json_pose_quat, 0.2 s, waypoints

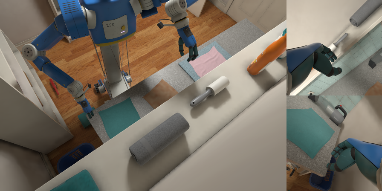R 433 -349 86, 0 0 -100, 100 4 0, 34, tips 15 22 125, 21 71 125, 4 71 125. L 576 180 598, 25 4 -97, -95 -15 -25, 34, tips 15 -23 124, 21 -71 125, 4 -72 126. Base. Camera 952 -282 1290, -36 24 -90, 44 89 6
{"right": {"position": [0.433, -0.349, 0.086], "rotation": [0.001, 0.693, 0.721, -0.002], "gripper": 0.034, "thumb": [0.015, 0.022, 0.125], "index": [0.021, 0.071, 0.125], "middle": [0.004, 0.071, 0.125]}, "left": {"position": [0.576, 0.180, 0.598], "rotation": [0.097, -0.755, 0.643, -0.084], "gripper": 0.034, "thumb": [0.015, -0.023, 0.124], "index": [0.021, -0.071, 0.125], "middle": [0.004, -0.072, 0.126]}, "base": [0.000, 0.000, 0.000]}

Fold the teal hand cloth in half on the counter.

{"right": {"position": [0.435, -0.339, 0.082], "rotation": [0.000, 0.693, 0.721, -0.002]}, "left": {"position": [0.548, 0.155, 0.550], "rotation": [0.085, -0.753, 0.648, -0.073], "thumb": [0.015, -0.022, 0.124], "index": [0.021, -0.072, 0.125], "middle": [0.004, -0.072, 0.125]}}
